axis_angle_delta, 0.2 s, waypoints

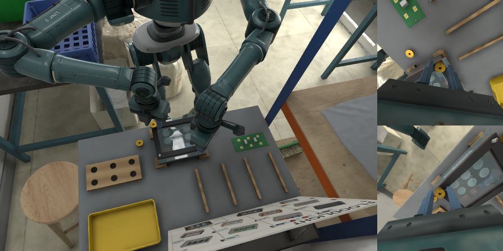R 368 -238 79, 0 1 -100, 71 70 0, 33. L 504 -122 79, 0 0 -100, 56 -83 0, 33. Base. Camera 759 -321 738, -44 24 -86, 44 90 3

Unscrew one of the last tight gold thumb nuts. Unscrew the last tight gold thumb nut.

right position: 0.0 0.0 0.0; rotation: 0.00 0.00 -1.00 29.5
left position: 0.0 0.0 0.0; rotation: -0.01 -0.01 -1.00 26.5
base: 0.0 0.0 0.0
